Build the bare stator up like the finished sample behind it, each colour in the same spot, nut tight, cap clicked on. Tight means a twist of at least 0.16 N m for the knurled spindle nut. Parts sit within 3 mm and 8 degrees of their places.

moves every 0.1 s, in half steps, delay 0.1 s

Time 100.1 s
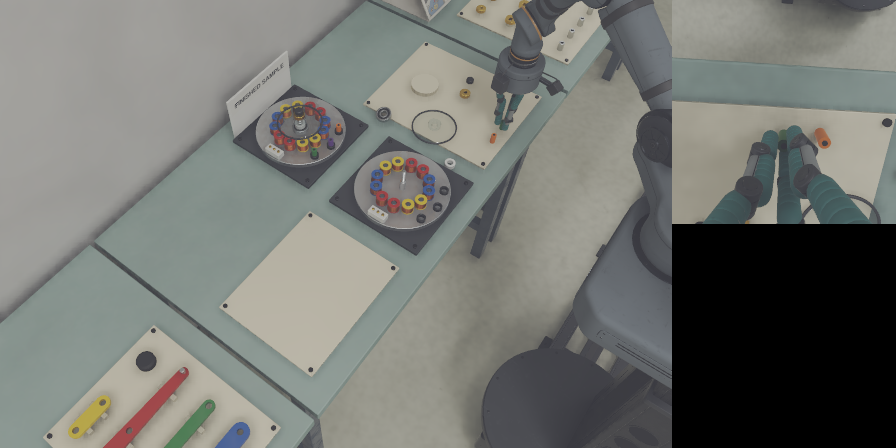C557 R599787509499600500515501401011e614666478

R450460440
R442468429
R438476424
R438484424
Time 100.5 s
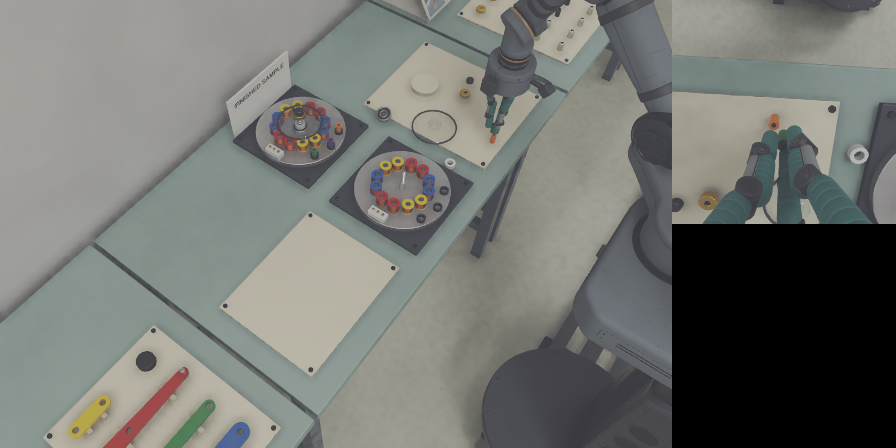C557 R589779497500600501515501401011e607657469

R437488422
R436492421e457488452
R436496421
R437498422
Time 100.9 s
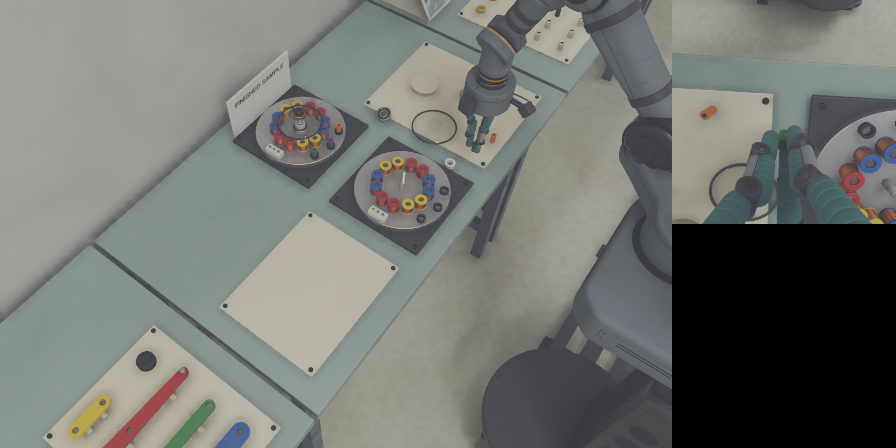C557 R575776480500600500515500401011e597652458

R436500421
R436504421
R434506422500500500500
R437508422
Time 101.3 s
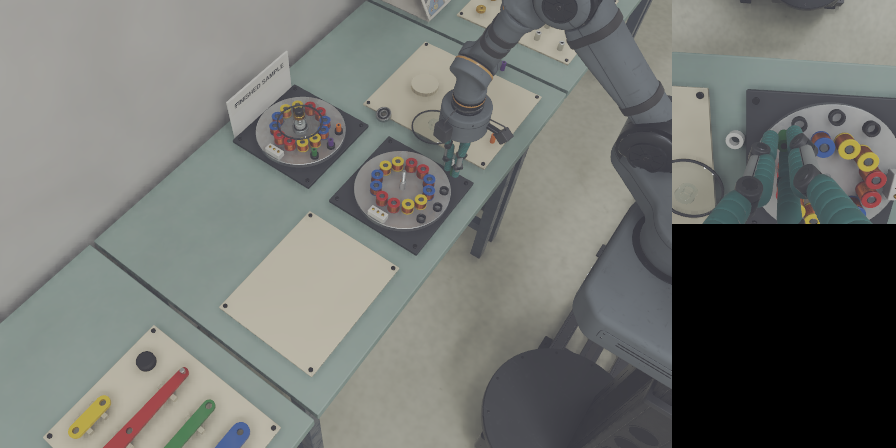C557 R560776462500600500514500401011e586651447

R439510426
R449512438
R460512452
R475508471
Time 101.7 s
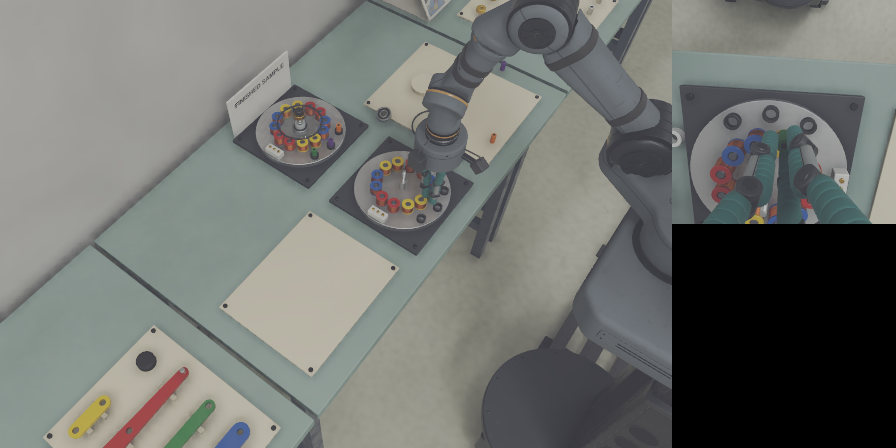C557 R547778446501600500514500401011e574653436

R488506484
hold
R499500498
hold
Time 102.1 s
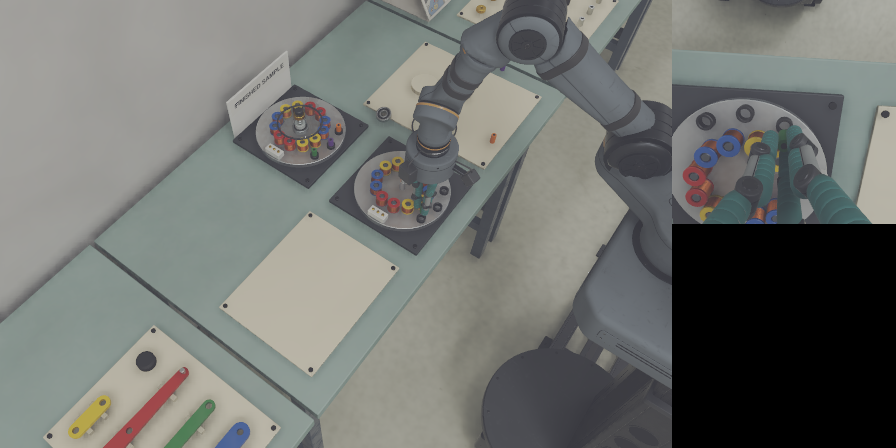C557 R544780442500600500514500401011e571654434

R500500500
R500502500
R500512500
R500520500
R500522500
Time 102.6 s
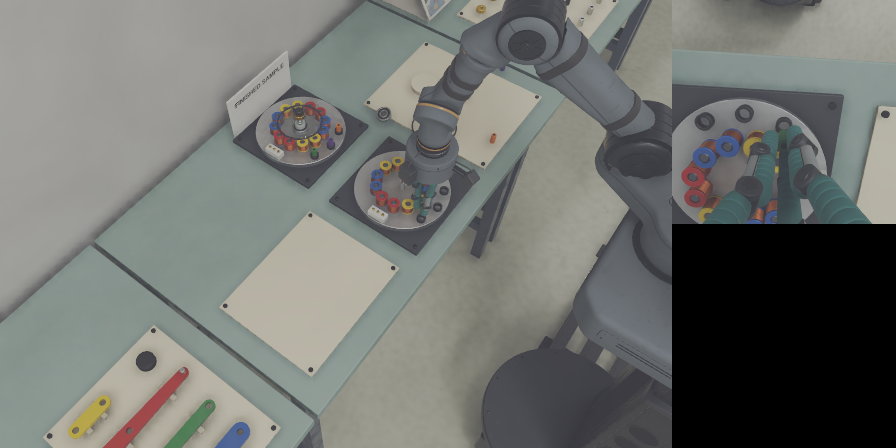C557 R544780442500600500515500401011e570655434

R499520498
R500520500
R500518500
R500516500
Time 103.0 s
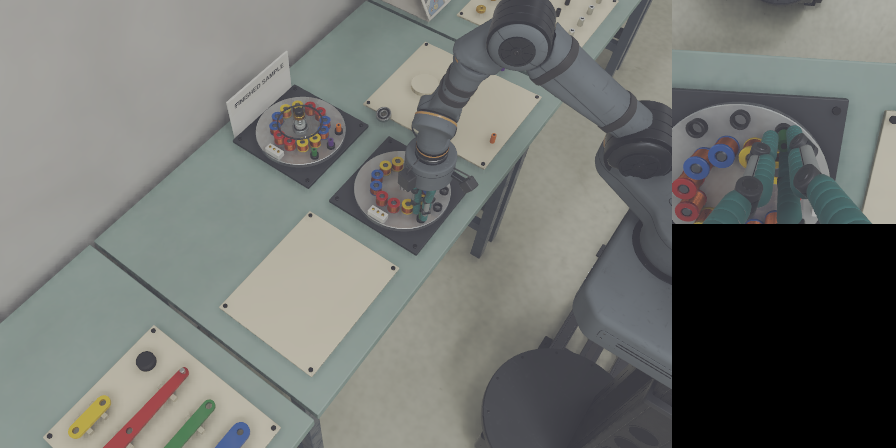C557 R544785442500600500515500401011e568659434

R500512500500500500515
R500506500500500500508
hold
hold
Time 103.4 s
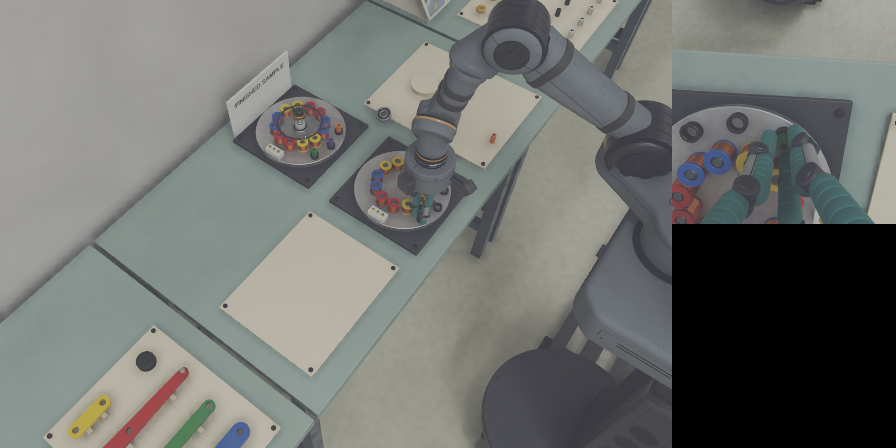C557 R544788442500600500514500401018e566661435

hold
hold
R500494500
R500486500
R500476500
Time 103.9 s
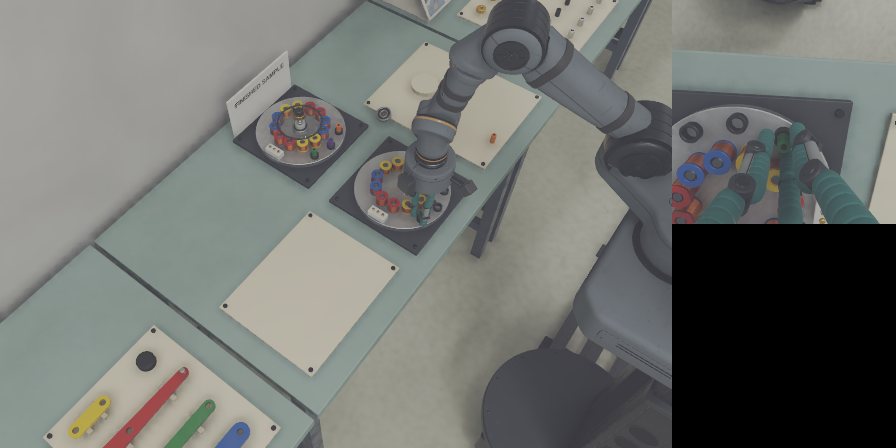C557 R544787442500600500514500401019e567660435

R501470504500500500511
R515474519
R531480537
R547484557
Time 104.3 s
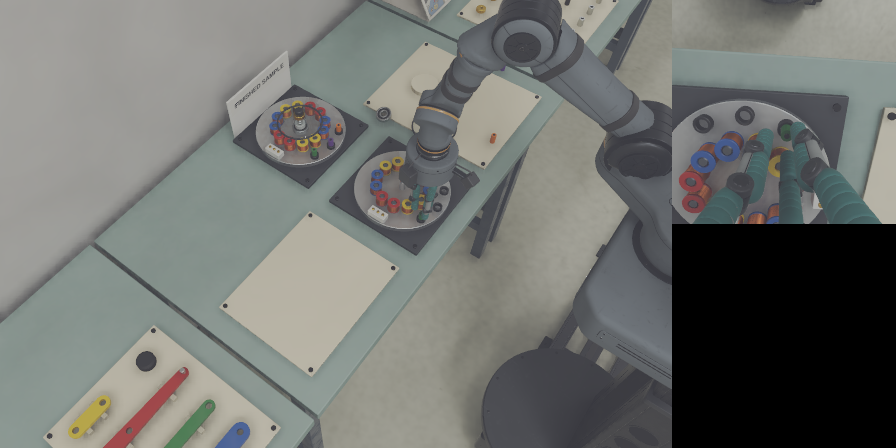C557 R545782443500600500514500401025e570656435

R557486570
R559490573
R559494573
R561496574
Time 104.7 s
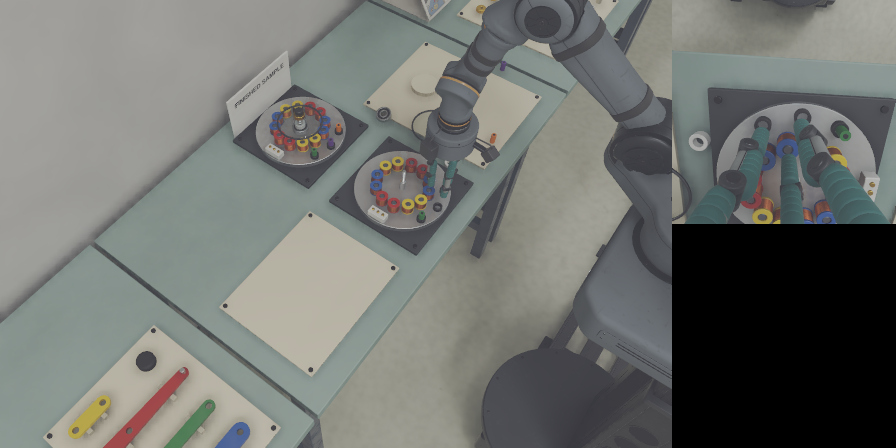C557 R557779457500600500514500401030e581653445

R561498574
R561500574
R561502574
R561506574
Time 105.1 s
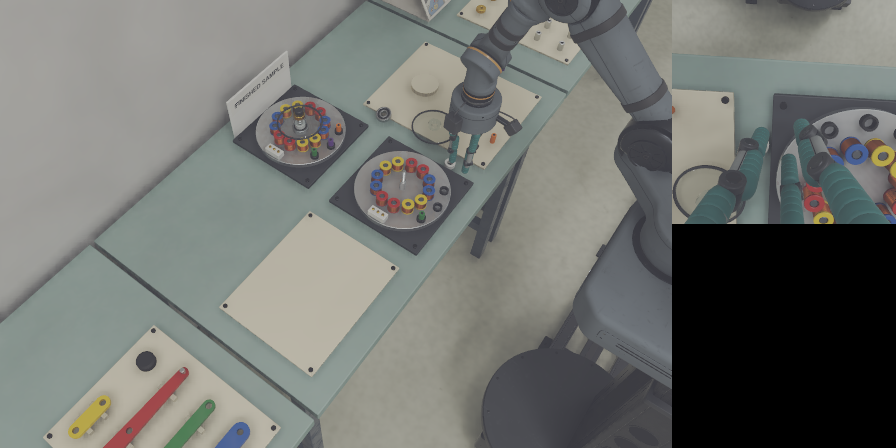C557 R570778474500600500514500401030e592653456

R559508573500500500500
R559512573
R557516570
R547518557
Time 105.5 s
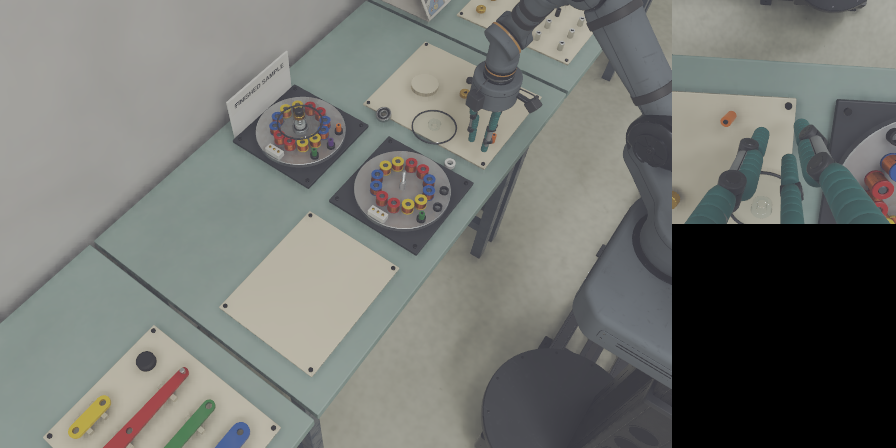C557 R583780490500600499514499401030e603657466

R536518543
R521514527
R510508515
R505504506
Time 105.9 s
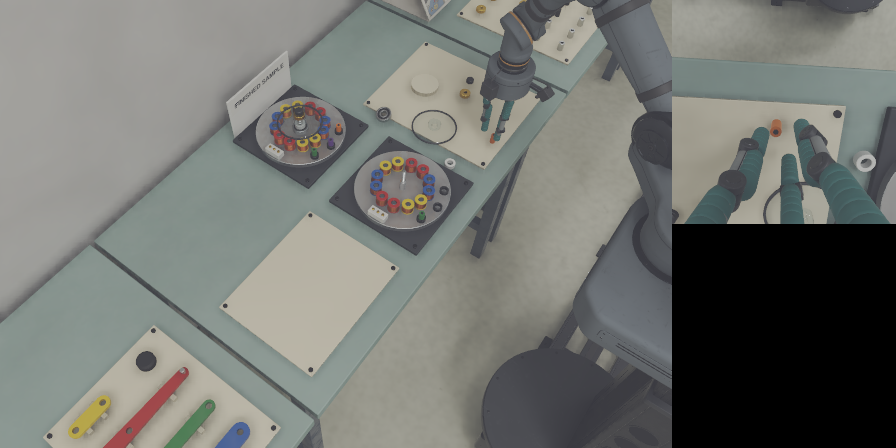C557 R592784500500600499515499401031e608661473

R501500502
hold
hold
R501510502
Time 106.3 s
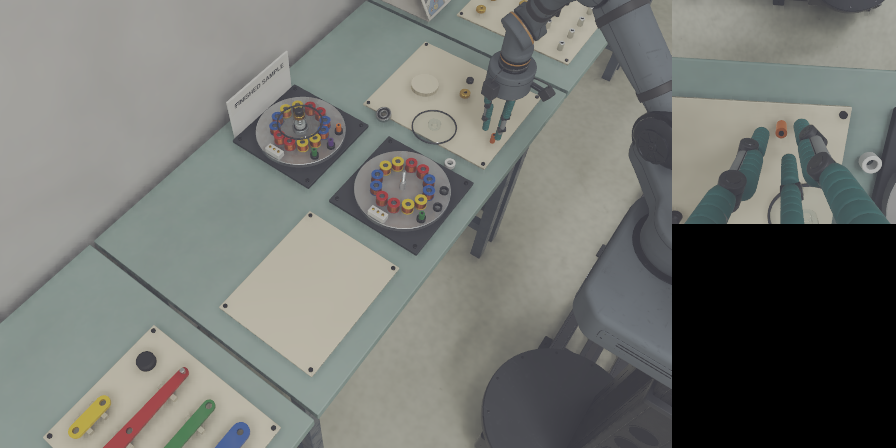C557 R592784501500600500514500401031e609662473

R504522505
R504530505
R503534500500500500476
R500524500
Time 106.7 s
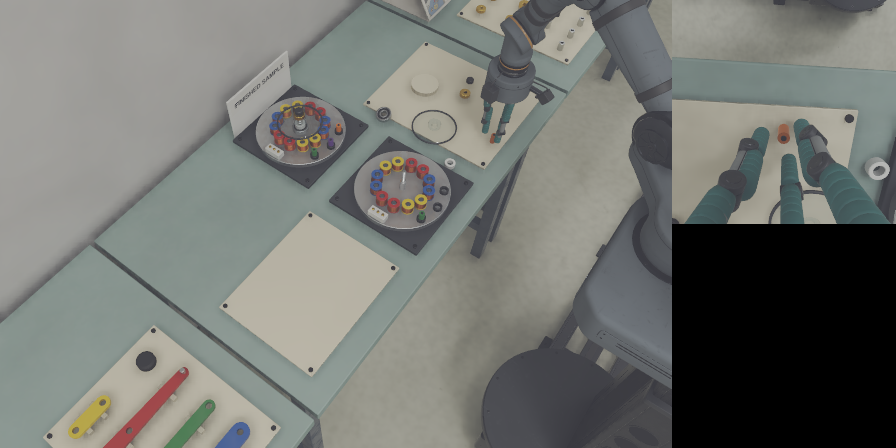C557 R593788502500600500514500401031e608665475

R499510498
hold
R500500500
hold
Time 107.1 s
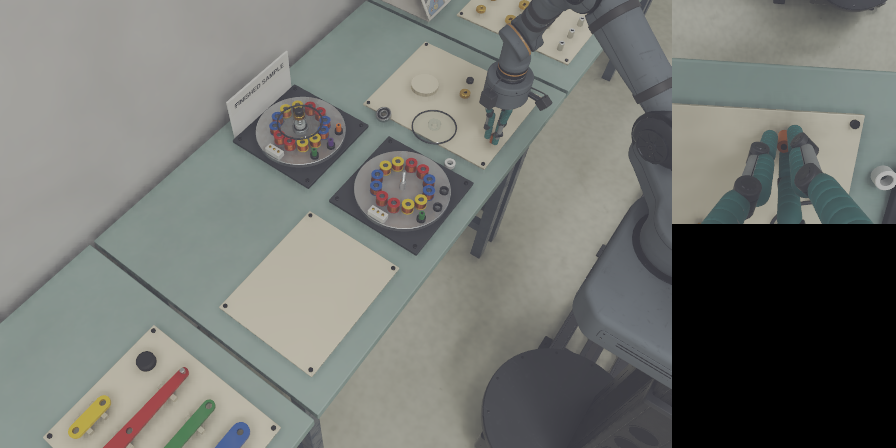C557 R593792501500600500515500401012e607667476

hold
hold
hold
R500490500
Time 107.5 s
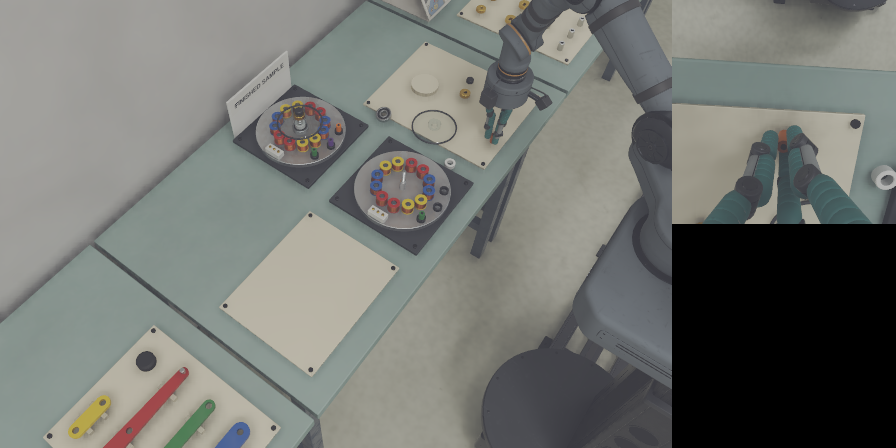C557 R593791502500600500515500401011e607667476

R498480497
R489476486
R475474471
R460474452
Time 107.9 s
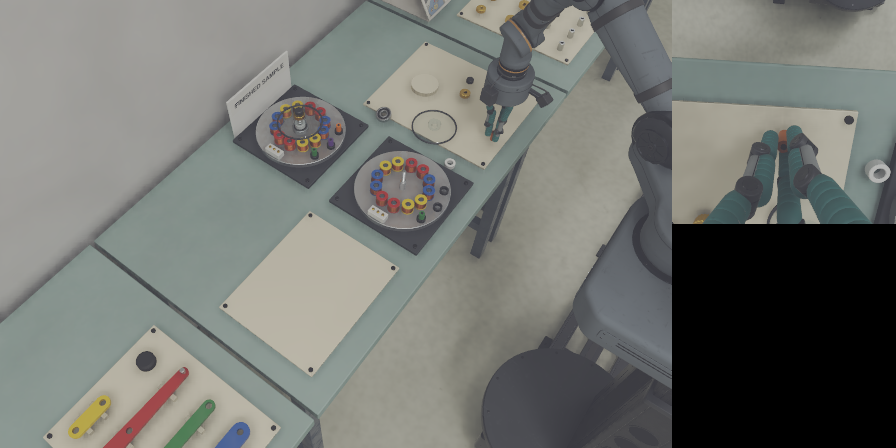C557 R592788500500600500514500401011e607664474

R449474438
R441476432e462472451
R439478428e461476450
R441482427e459480451
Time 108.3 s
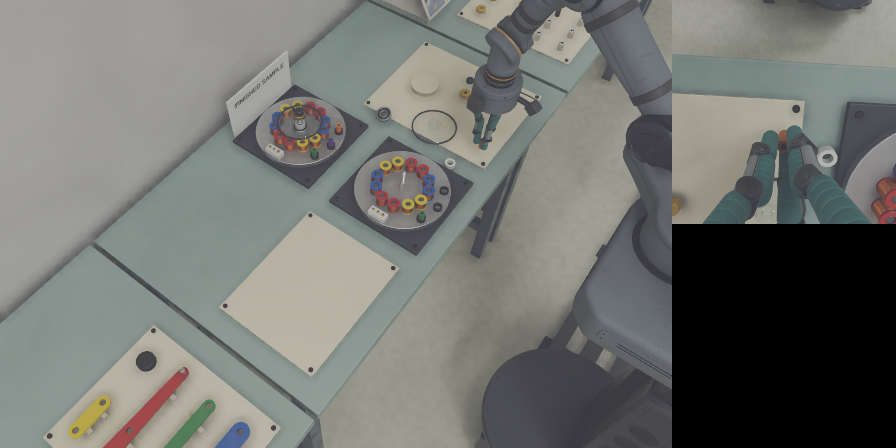C557 R581782488500600501515501401011e600658465

R441484427e457484452
R439488428e457488452
R440494430
R450502440500500500500
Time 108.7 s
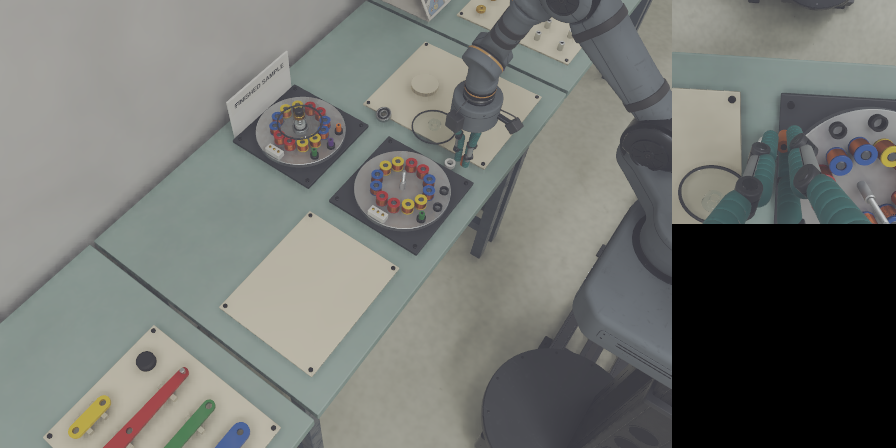C557 R568779472500600500514500401011e590654454

R463506456
R476506473
R488506484
hold
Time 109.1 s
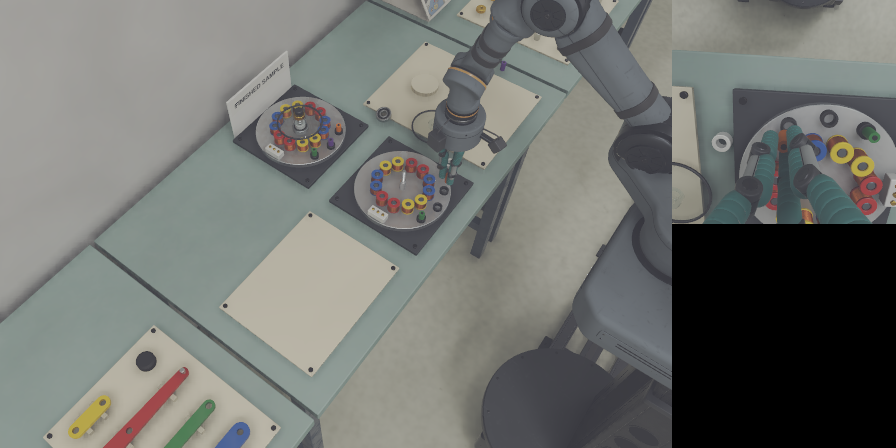C557 R559779461500600500514500401011e583654447

R499500498
hold
hold
R501508502
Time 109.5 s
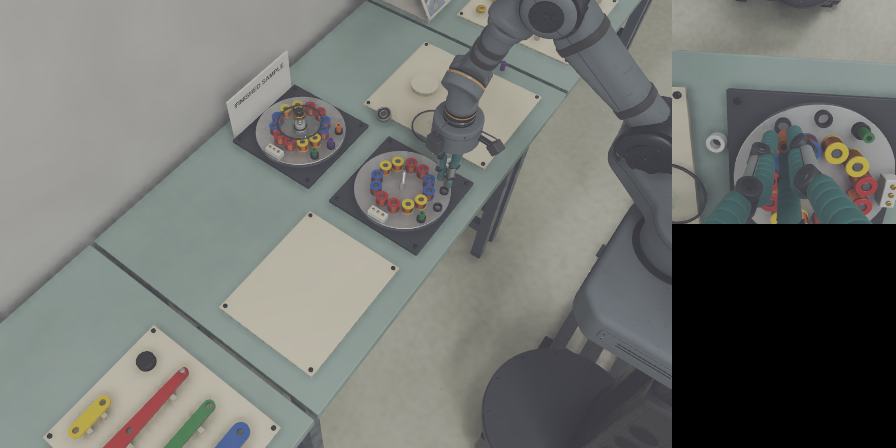C557 R558780461500600500514500401011e582654447

R501518502
R498522501
R500520500
R500518500
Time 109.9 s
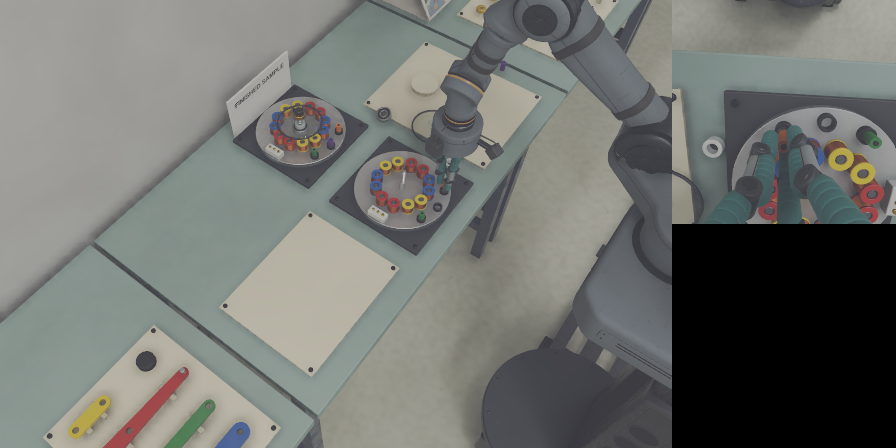C557 R558784461500600500514500401011e581656448

R502518499
R500516500
R502514499500500500514
R502508499500500500508
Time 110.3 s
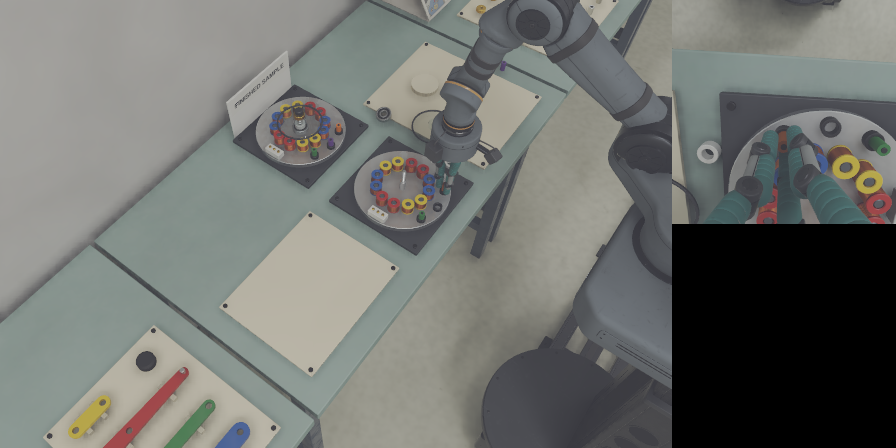C557 R558787461500600500514500401011e579659449

hold
hold
hold
hold
R498488501
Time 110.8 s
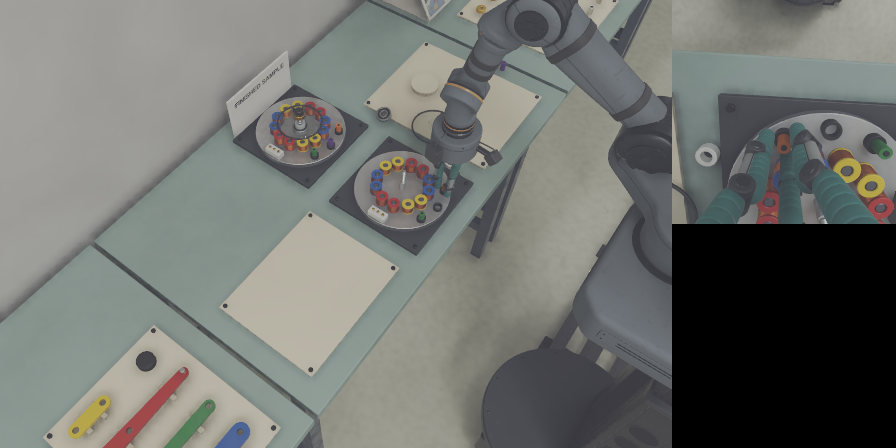C557 R559788461500600500514500401020e579660449

R500476500
R500464500
R500458500
R500472500
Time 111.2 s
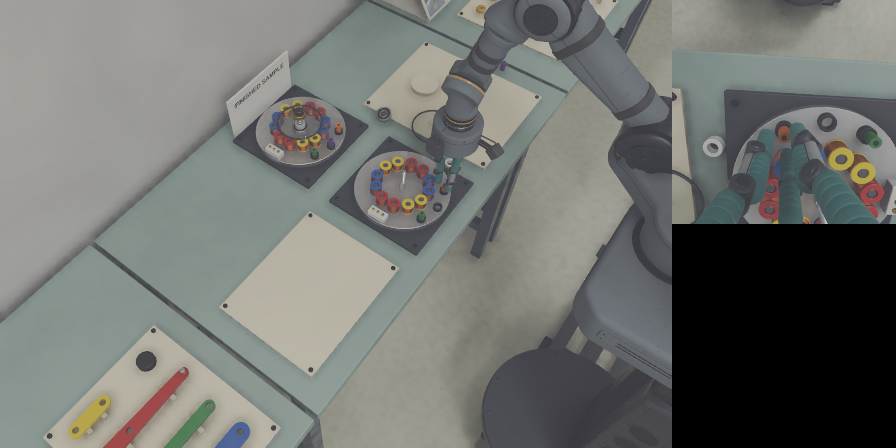C557 R559782461500600500514500401020e581656448

hold
hold
hold
B500499500
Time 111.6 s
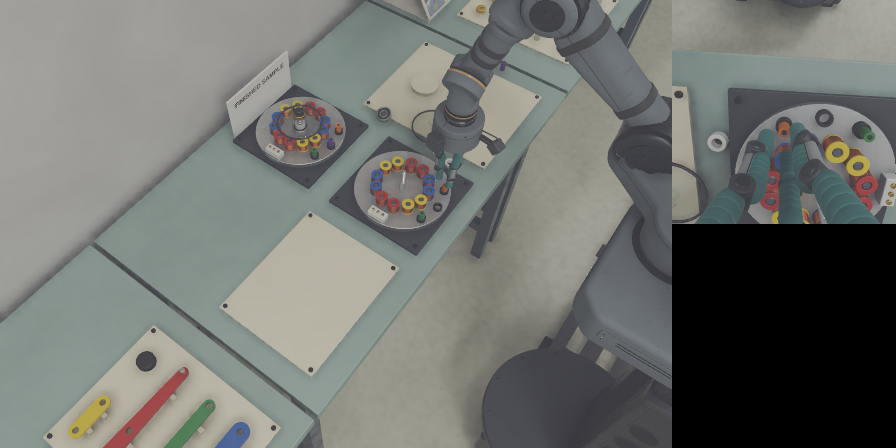C557 R559779461500600500514500401020e583654447

B500492500
B500478500
R502500503 B500463500
B500452500
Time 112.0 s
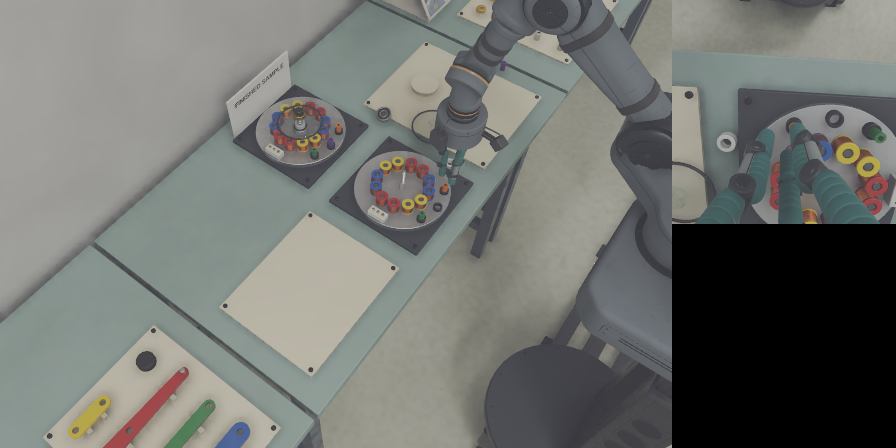C557 R562779465500600501515501401019e585654450

B500445499
B500443499
B500447500
B500455500
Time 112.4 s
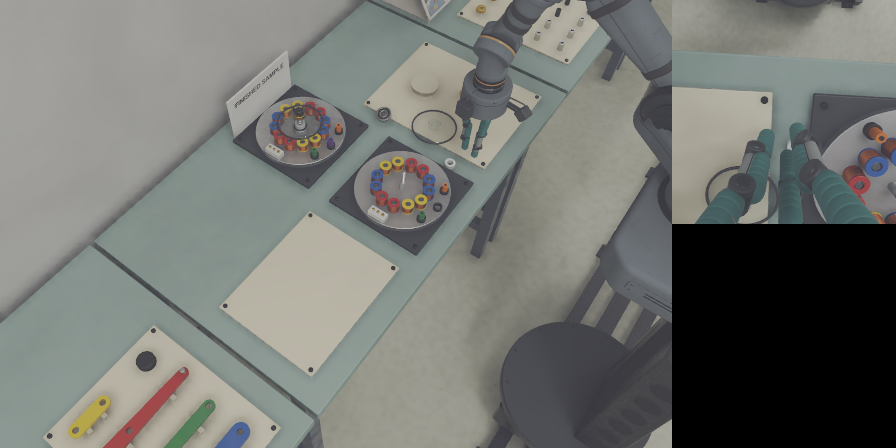C557 R577779485500600500514500401020e599654468

B500467500
B500482500
hold
hold
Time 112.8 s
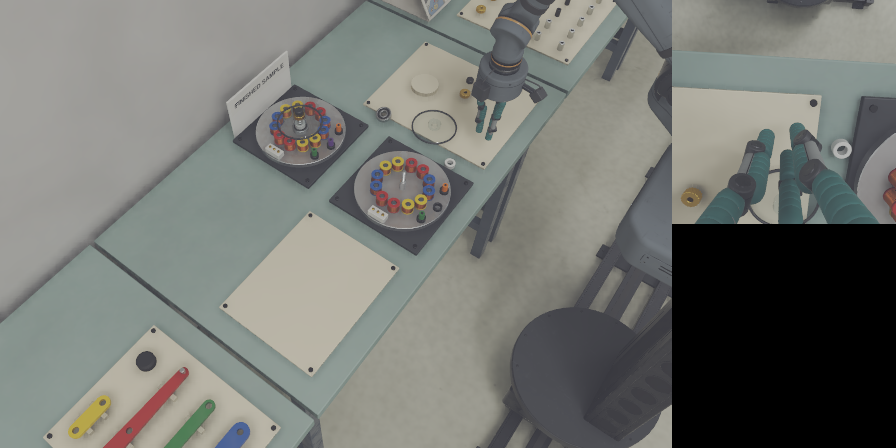C557 R585779495500600500514500401020e609654481

hold
hold
hold
hold
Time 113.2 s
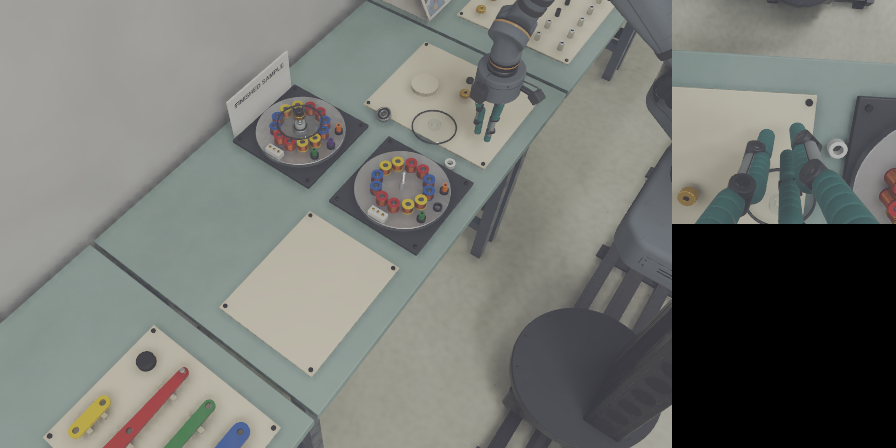C557 R584779494500600500514500401020e608654480

hold
R505500513500500500511
R512500531
R518500552
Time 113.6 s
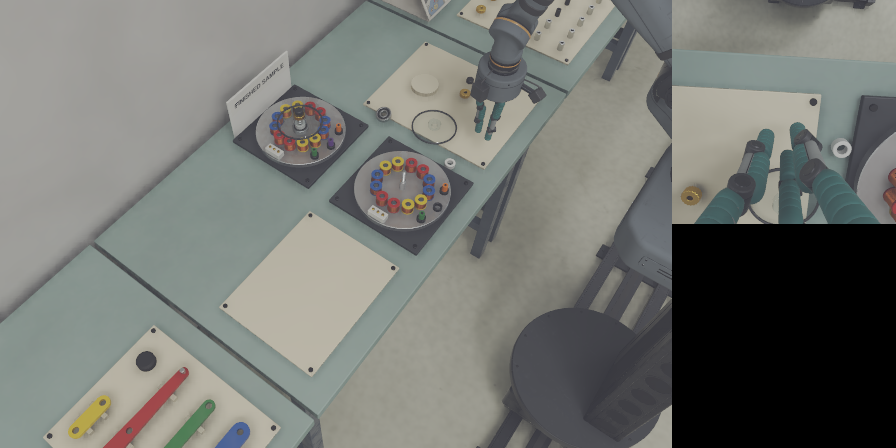C557 R585779496500600500514500401022e609654481

R522500567500502500500
R526500581
R529502589
R532502592500502500500
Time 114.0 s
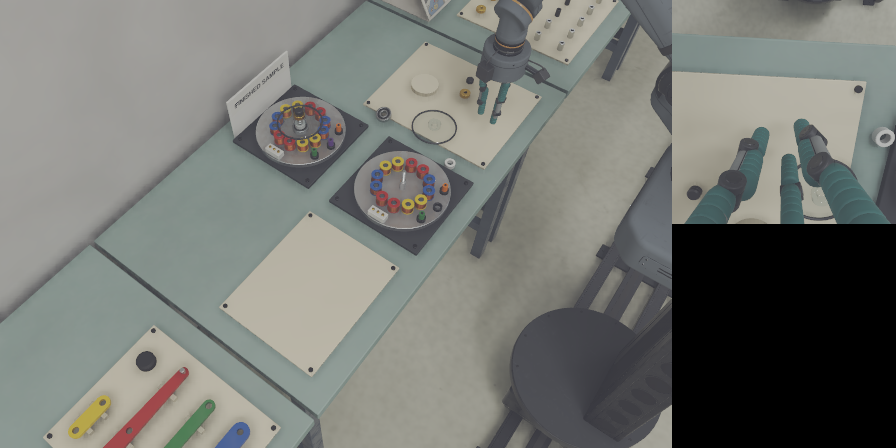C557 R590779512500600500514500401031e614656489

R532502592
R533502594
R532504592
R530506593
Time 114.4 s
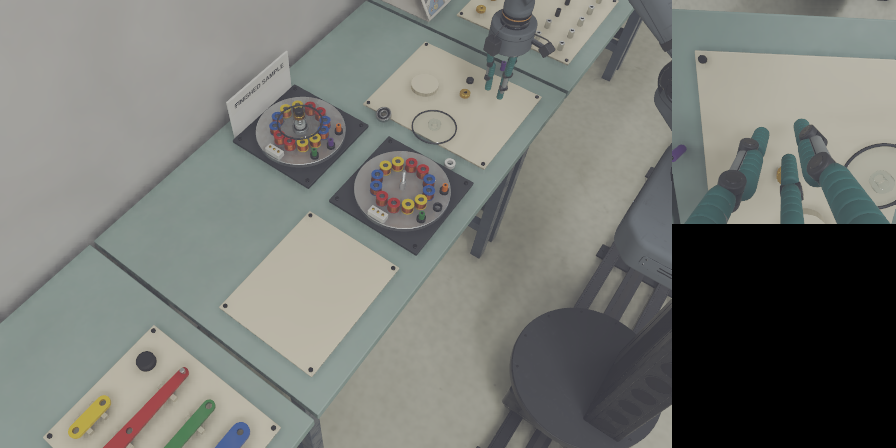C557 R598780532500600499513499401031e621662501

R530508593503502500500
R530508591
R529510586
R525512574
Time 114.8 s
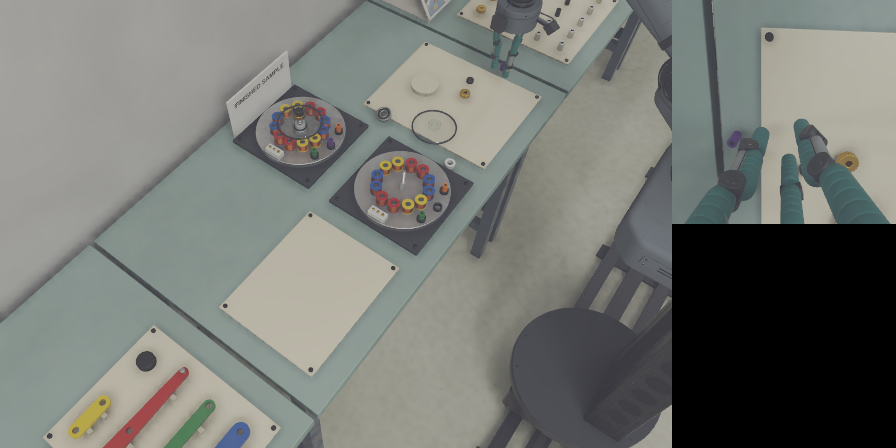C557 R604781553500600499512499401031e627671511

R517512558503502500500
R508508537
R505506519
R503502510
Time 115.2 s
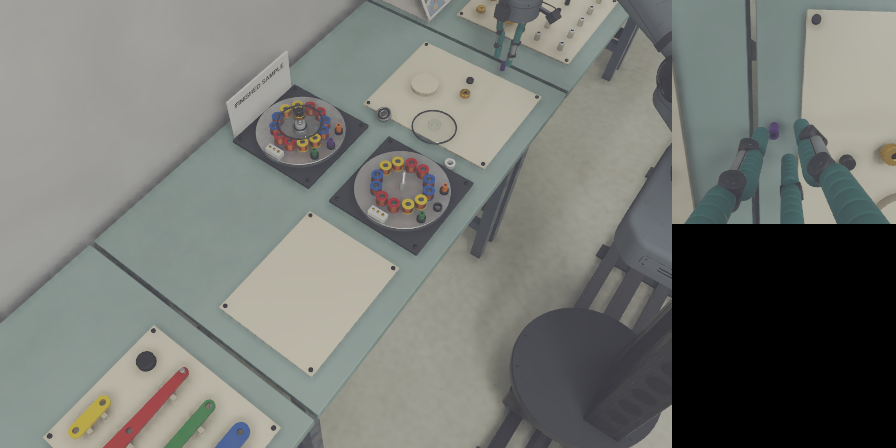C557 R608783563500600500511500401031e630681517

R501500504500500500500
hold
hold
R500500500
hold
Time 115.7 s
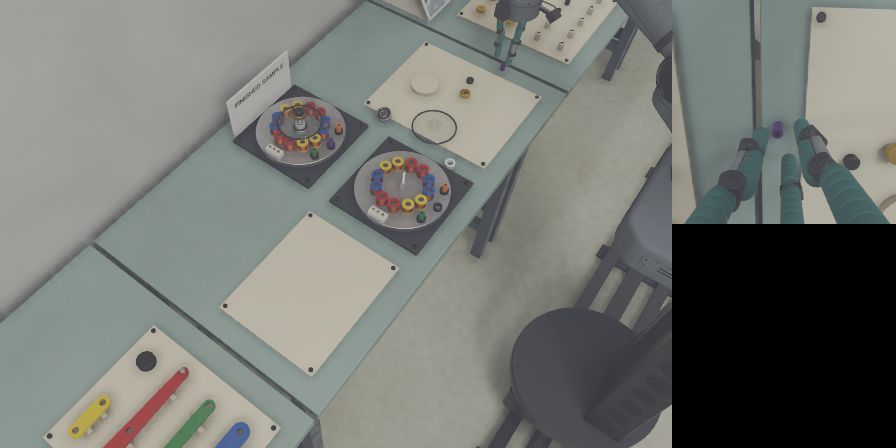C557 R608784564500600500511500401031e630682517

R501504502
R502512506
R503518510
R502520509
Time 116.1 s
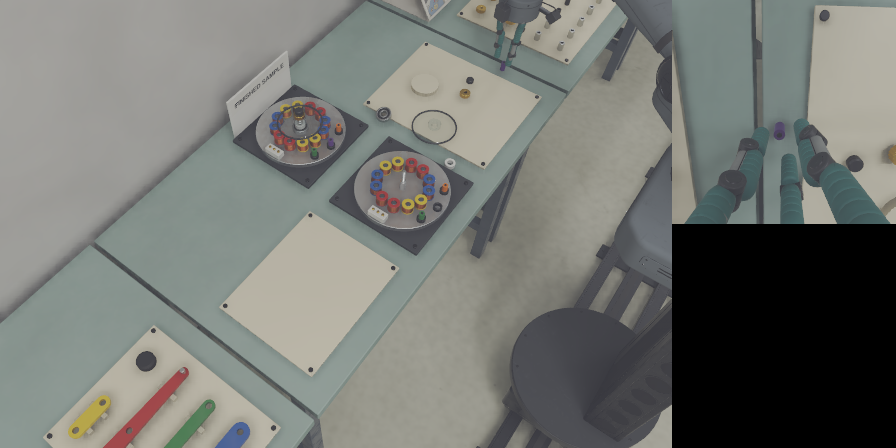C557 R609785565500600500511500401031e630684517

R499524506
R500532503
R500528500500500500476
R500516500
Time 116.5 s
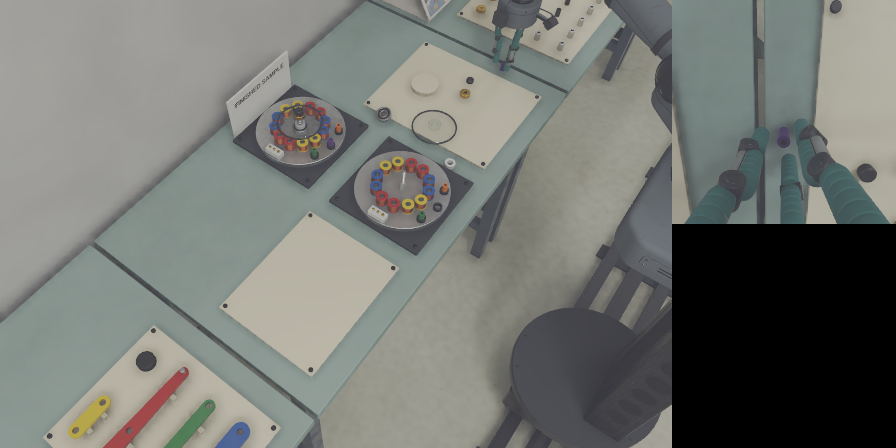C557 R609791566500600499511499401030e630689519

hold
R500502500
hold
hold
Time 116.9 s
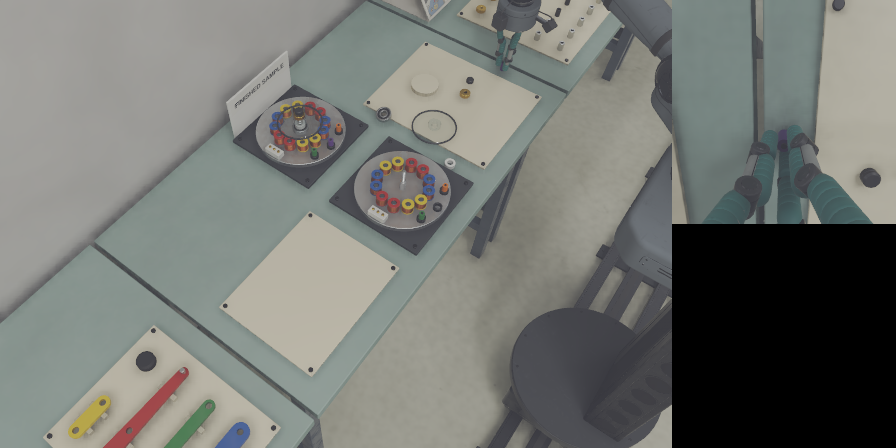C557 R609792566500600500511500401012e629691519

hold
hold
R500490500
R498482497
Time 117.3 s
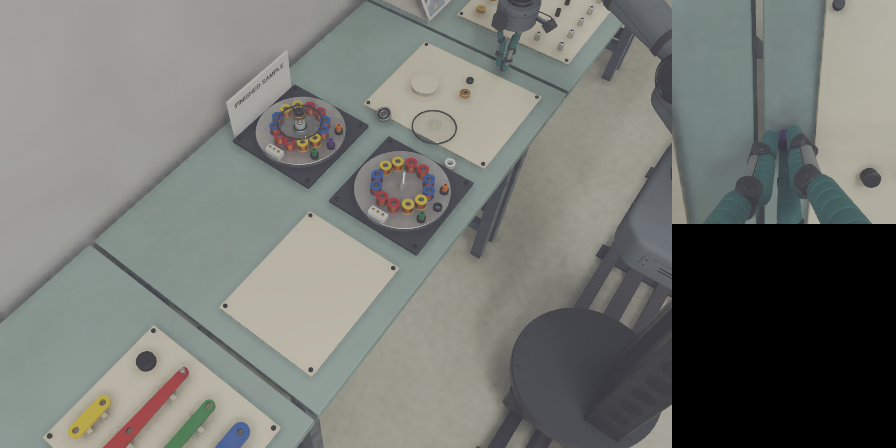C557 R609792566500600500511500401011e629691519

R490478480
R479480458
R469478435
R463476417
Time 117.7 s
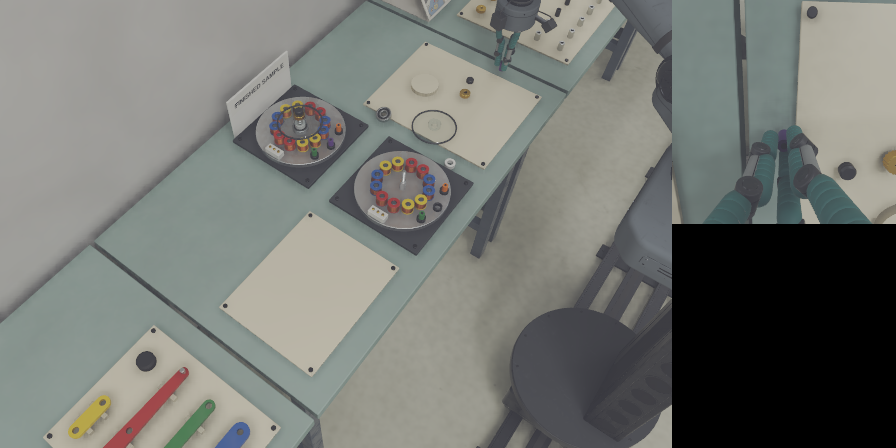C557 R606788560500600500511500401011e628684517

R460478410
R457480406
R456480405
R456480405499500498500
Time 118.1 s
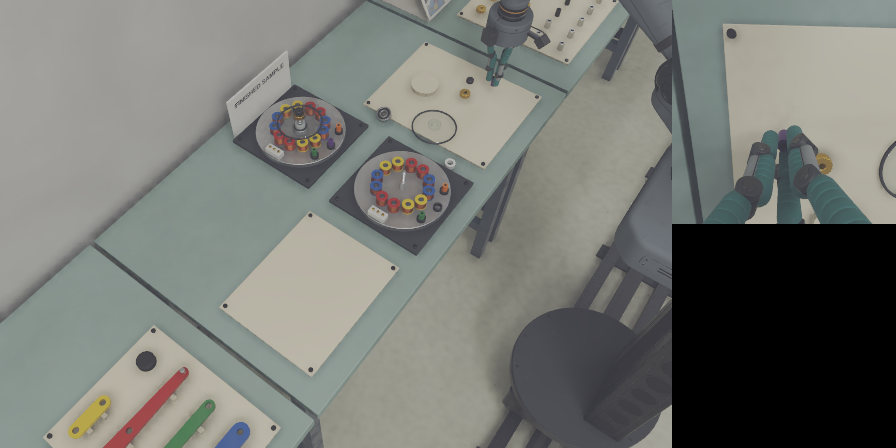C557 R596783540500600501511501401011e622669507

R456482405e471466447
R456484405
R456486405
R454486406
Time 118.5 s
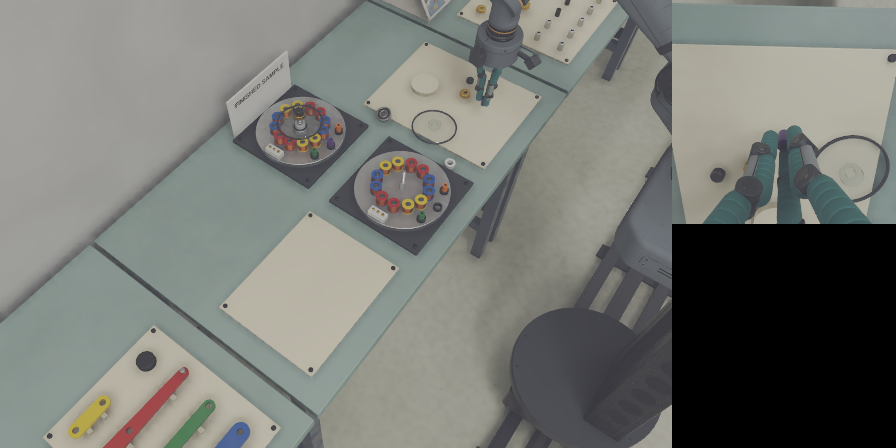C557 R586779519500600501511501401011e614661495

R453486405
R456488405
R456490405
R456492405
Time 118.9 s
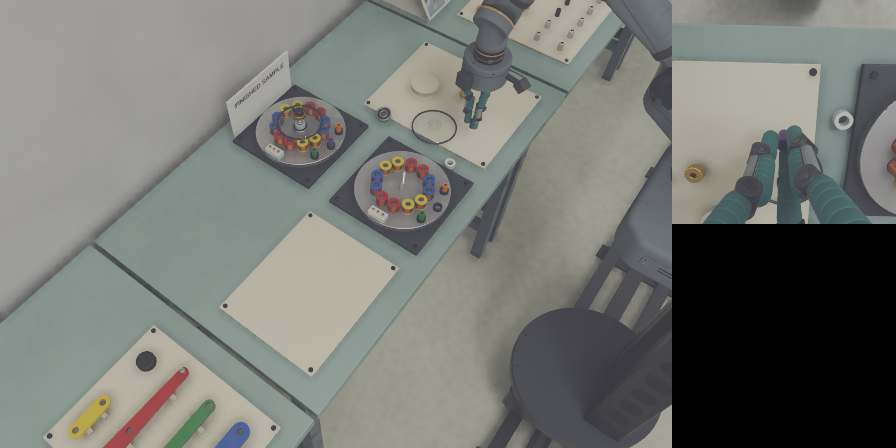C557 R576776498500600501511500401011e607655482

R456494405
R455494403
R455496403
R454500406
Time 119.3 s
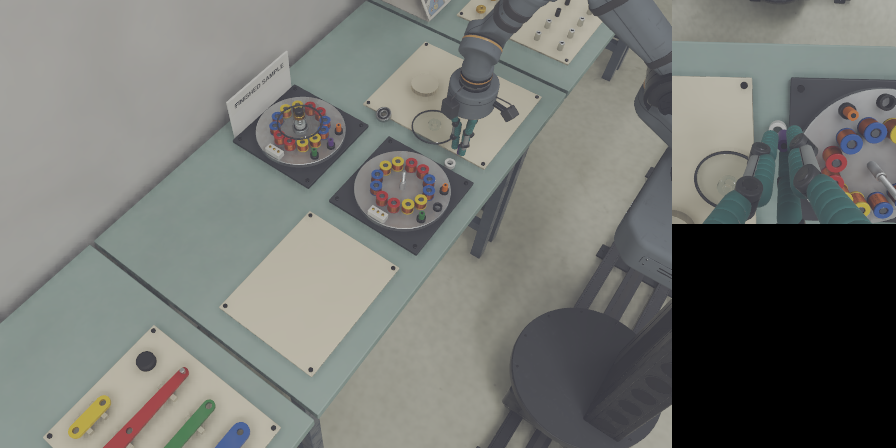C557 R566775477500600500511500401011e599653468

R454506406
R458510411
R465514426
R473516443
